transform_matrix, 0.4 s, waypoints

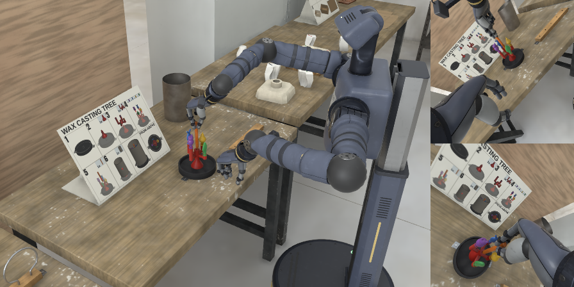R 596 64 1000, 1 -6 -100, 95 -32 3, 0, tips 15 39 123, 24 51 126, 5 56 125, -10 43 56, -22 42 51. L 404 301 963, 1 0 -100, -82 57 -1, 30, tips 15 -24 124, 24 -69 126, 6 -70 125, -10 -41 66, -21 -39 60. Base. Camera 160 1525 1887, 20 -82 -54, -97 -24 0
right matrix: 0.324 0.946 0.006 0.596 0.944 -0.323 -0.060 0.064 -0.055 0.025 -0.998 1.000; gripper: 0.000; thumb: 0.015 0.039 0.123; index: 0.024 0.051 0.126; middle: 0.005 0.056 0.125; ring: -0.010 0.043 0.056; little: -0.022 0.042 0.051
left matrix: -0.569 -0.822 0.008 0.404 -0.822 0.569 -0.001 0.301 -0.003 -0.007 -1.000 0.963; gripper: 0.030; thumb: 0.015 -0.024 0.124; index: 0.024 -0.069 0.126; middle: 0.006 -0.070 0.125; ring: -0.010 -0.041 0.066; little: -0.021 -0.039 0.060
base: 0.000 0.000 0.000

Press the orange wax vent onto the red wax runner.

right matrix: 0.324 0.946 -0.004 0.596 0.944 -0.324 -0.061 0.064 -0.059 0.016 -0.998 1.002; thumb: 0.016 0.055 0.117; index: 0.022 0.046 0.125; middle: 0.005 0.044 0.120; ring: -0.011 0.043 0.055; little: -0.021 0.041 0.051
left matrix: -0.569 -0.822 0.006 0.405 -0.822 0.569 -0.001 0.301 -0.002 -0.006 -1.000 0.963
